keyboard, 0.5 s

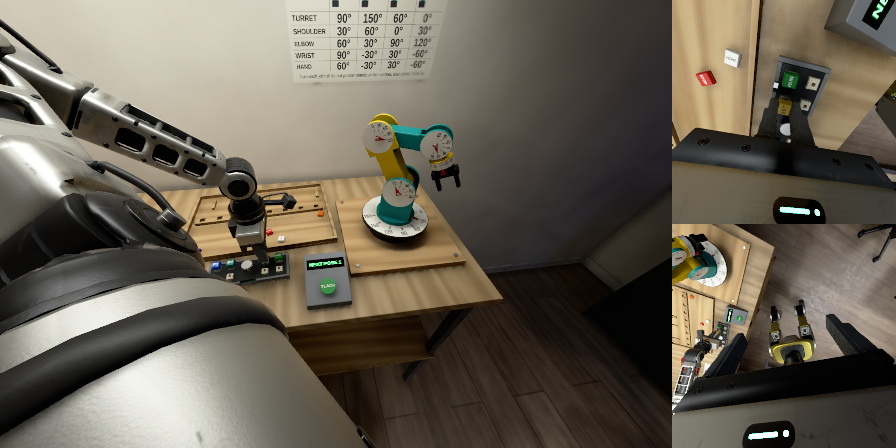R 284 -58 144, 0 100 0, 71 0 -71, 110. L -178 424 349, 0 100 -1, 19 -1 -98, 17. Base. Head 45 43. Camera 478, 0 68 73, 100 0 0

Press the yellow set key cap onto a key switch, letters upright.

L> f2 x8
